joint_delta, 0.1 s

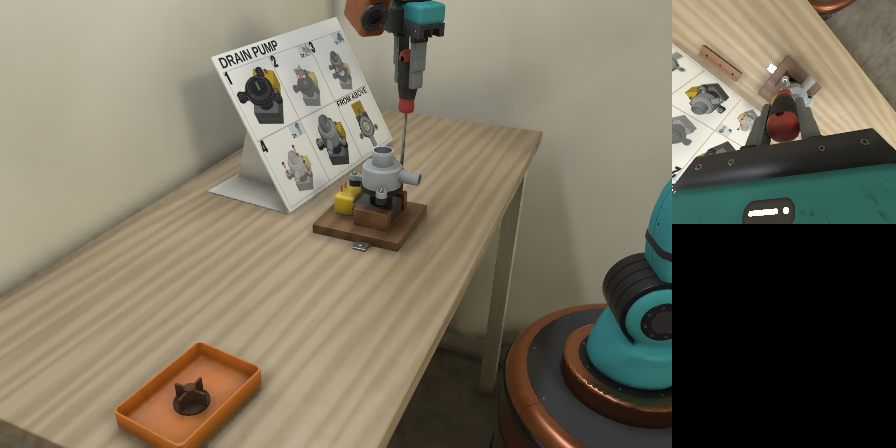R joints -3 -12 102 0 90 -32, 529 26 249, 0 -1 -100, -58 81 -1, 32. Camera 508 1040 526, 12 -87 -48, -99 -13 0

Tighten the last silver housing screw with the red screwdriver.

R496499504501500879490
